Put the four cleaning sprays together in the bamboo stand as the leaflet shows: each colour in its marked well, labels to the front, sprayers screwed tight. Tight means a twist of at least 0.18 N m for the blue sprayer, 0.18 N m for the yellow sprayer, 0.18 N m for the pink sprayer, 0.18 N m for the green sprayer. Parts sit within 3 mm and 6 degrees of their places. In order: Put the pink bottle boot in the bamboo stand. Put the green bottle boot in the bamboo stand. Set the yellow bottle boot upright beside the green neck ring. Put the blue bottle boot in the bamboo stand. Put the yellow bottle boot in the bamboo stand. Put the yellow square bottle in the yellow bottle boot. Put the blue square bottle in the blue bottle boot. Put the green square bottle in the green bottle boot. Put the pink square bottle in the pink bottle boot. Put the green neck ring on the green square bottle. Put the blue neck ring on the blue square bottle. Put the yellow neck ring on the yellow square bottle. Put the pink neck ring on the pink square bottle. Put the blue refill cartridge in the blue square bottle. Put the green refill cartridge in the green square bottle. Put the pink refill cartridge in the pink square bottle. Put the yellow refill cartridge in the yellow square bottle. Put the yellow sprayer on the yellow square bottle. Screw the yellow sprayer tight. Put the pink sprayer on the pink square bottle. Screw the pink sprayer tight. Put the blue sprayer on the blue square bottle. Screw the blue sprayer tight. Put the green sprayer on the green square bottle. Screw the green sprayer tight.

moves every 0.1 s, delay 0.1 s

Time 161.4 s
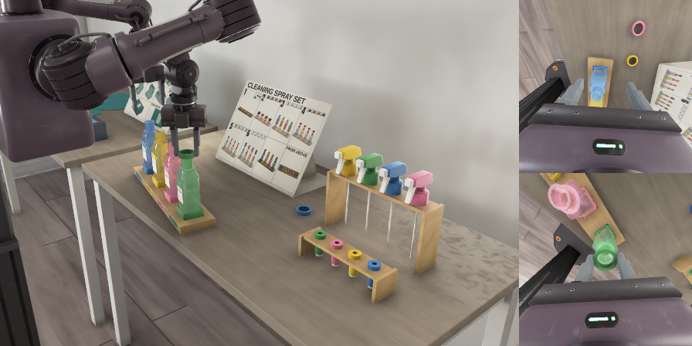C523 R454623561500600500600500497042e488528500 L411616651500600500588500548080e340532635

R500504498
hold
hold
hold
R499509499
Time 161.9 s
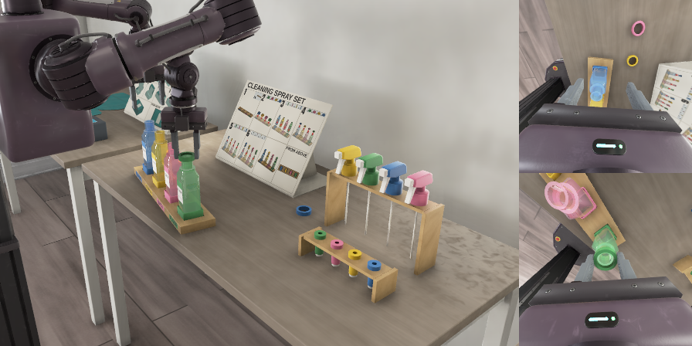C523 R454625561500600500600500497042e488529501 L411616651500600500588500548080e340532635

R499517499
R500514498
R501507499
R500503498
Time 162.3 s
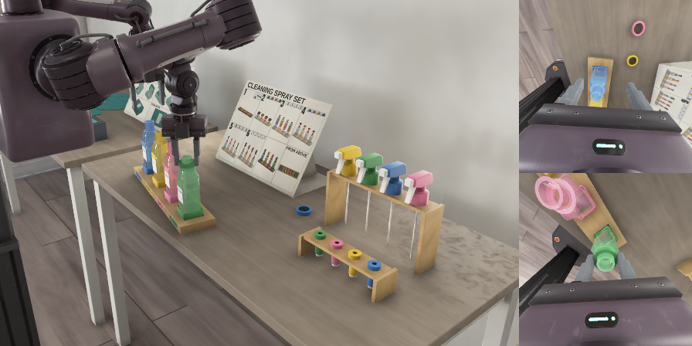C523 R454630561500600500600500497042e489532502 L411616651500600500588500548080e340532635

hold
hold
hold
R500499499500500500524
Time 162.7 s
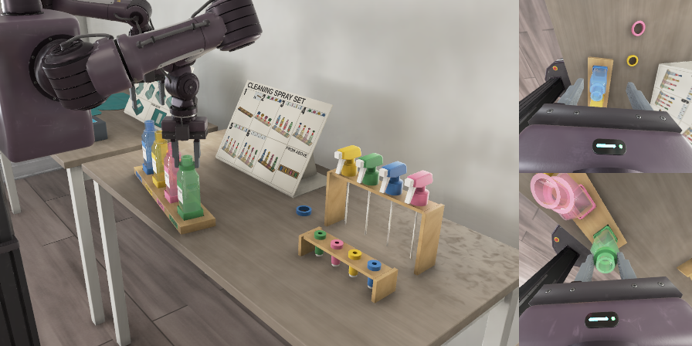C523 R454631561500600500600500497042e489532502 L411616651500600500588500548080e340532635

hold
hold
hold
hold
hold
